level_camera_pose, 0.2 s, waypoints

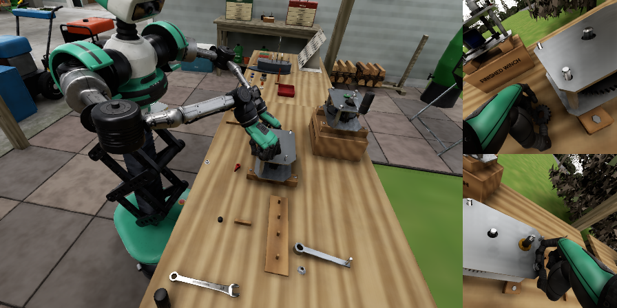R 132 487 598, 0 100 0, 88 0 -47, 0, tips 10 38 106, 27 57 108, 6 44 71, -10 42 63, -22 40 57. L 197 589 838, -4 98 -20, -98 0 19, 30, tips 16 -15 108, 16 -79 108, 6 -43 75, -10 -40 66, -21 -39 60. Base. Camera 1447, 3 62 78, 100 -5 0
R533622399500600500588500453000t500500500i500500500m500500500r500500500l500500500 L549647459496598480402500519030t500500500i500500500m500500500r500500500l500500500 B500500500

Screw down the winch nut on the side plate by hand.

R533622399500600500588500453001t506500499i495498498 L549647459496598480402500519031l501500500
